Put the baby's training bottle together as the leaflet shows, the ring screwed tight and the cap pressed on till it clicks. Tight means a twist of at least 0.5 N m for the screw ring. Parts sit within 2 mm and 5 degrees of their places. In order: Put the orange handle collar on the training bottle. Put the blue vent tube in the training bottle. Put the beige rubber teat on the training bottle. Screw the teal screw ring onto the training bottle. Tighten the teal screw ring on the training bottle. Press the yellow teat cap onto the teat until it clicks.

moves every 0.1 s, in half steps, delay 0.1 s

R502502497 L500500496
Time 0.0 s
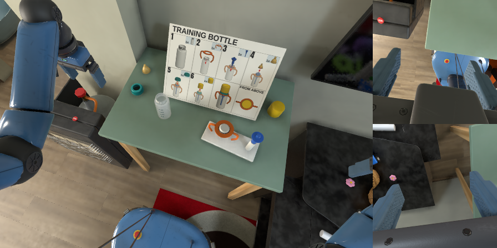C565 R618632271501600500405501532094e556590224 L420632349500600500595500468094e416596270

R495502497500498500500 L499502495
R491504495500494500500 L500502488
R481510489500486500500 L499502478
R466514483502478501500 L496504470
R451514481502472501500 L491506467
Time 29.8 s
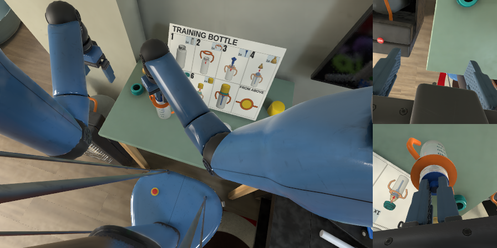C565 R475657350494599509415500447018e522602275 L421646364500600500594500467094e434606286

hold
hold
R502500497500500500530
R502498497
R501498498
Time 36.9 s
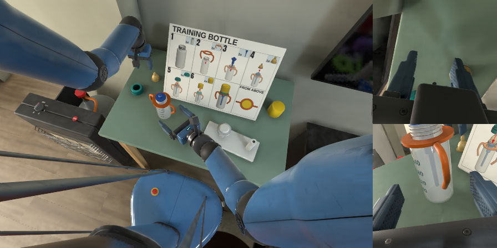C565 R483677342435521573575500566094e537605248 L450683408501599510599500484050e439597327

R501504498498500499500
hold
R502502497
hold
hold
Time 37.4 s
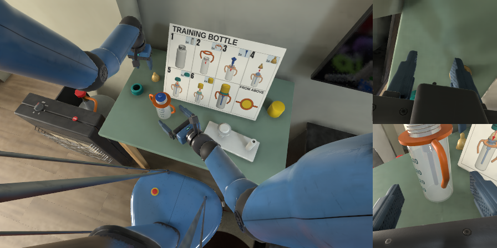C565 R483678342435522573575500566094e537605248 L450683408501599510599500484050e439597327

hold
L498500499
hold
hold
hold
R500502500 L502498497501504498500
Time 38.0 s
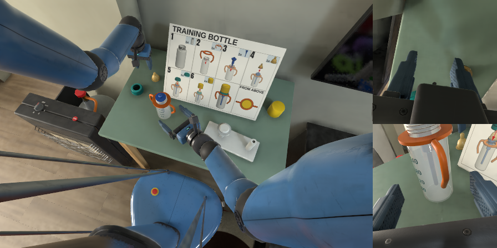C565 R483678342435522573575500566094e537605248 L450683409501599510599500484050e439597327

R499504502 L505494496501510498500
R495504504 L507492492500520500500
R494504506502500501497 L509490489500526500500
R494504506 L508488486500530500500
R494504506500500500496 L507486488502532501500
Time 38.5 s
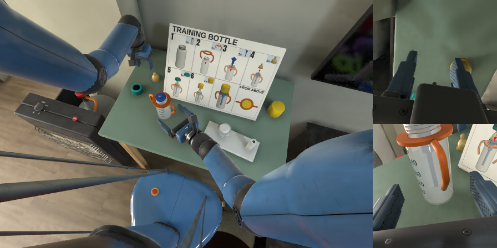C565 R482679344435521573575500566094e536606250 L451681407504599510595499468050e439598325

R493506508500500500506 L509486489503532499500
R493506508500500500504 L509486489501532498500
R493504508 L510484487500532500500
R493506505500500500490 L511486488500532500500
R493506505 L514492487501532498500
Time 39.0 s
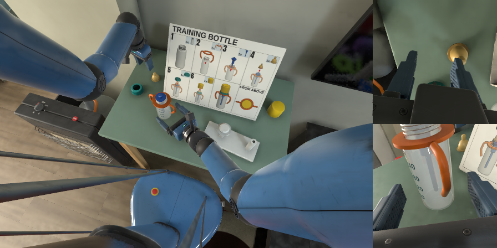C565 R479679346435521573575500566084e535606254 L453677404507599509580500440050e438600321

R493506508 L518498485501532498500
R493506508 L519502483502532501500
R493504508 L519504483502532501500
R493506508 L519504483501532498500
R492506507500500500496 L519502483501532498500
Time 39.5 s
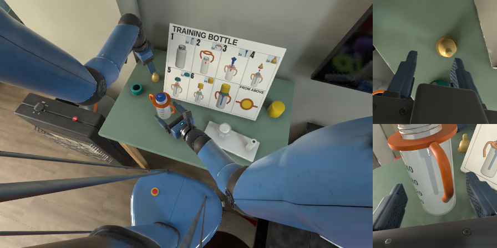C565 R477680349435521573575500566084e533605258 L458677401510599507557500418050e439600319

R492506507 L517506482501532498500
R492504509500500500492 L516510484500532500500
R494502510 L514522487500526500500
R493504508500500500490 L509530492500518500500
R494502506 L505528496500512500500
